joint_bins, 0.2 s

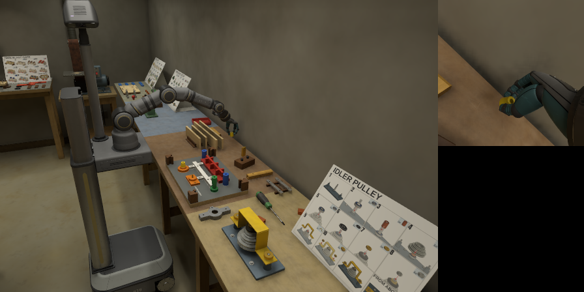R joints 1 58 0 57 -1 28 1, 702 6 63, 0 0 -100, 100 -1 0, 16, tips 12 22 105, 17 49 106, 4 53 105. Torso joints 583. Base. Camera -86 -1513 765, 38 82 -42, 91 -41 2

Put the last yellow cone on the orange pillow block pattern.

132 107 129 140 129 138 126 3 128 128 128 128 128 128 128 128 128 128 128 128 128
